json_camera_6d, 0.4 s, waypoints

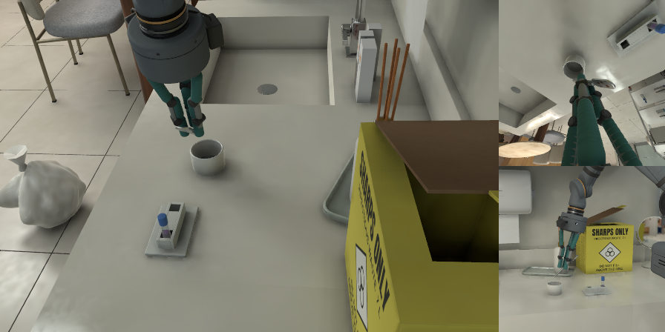R -94 -65 746, 7 59 80, -8 80 -59, 12. Base. Camera 540, -6 -76 -65
{"arm": {"position": [-0.094, -0.065, 0.746], "rotation": [0.994, 0.023, -0.107, -0.082, 0.804, -0.589], "gripper": 0.012}, "base": [0.000, 0.000, 0.000]}

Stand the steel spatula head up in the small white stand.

{"arm": {"position": [-0.105, -0.036, 0.720], "rotation": [0.993, 0.022, -0.116, -0.112, 0.462, -0.880], "gripper": 0.000}, "base": [0.000, 0.000, 0.000]}
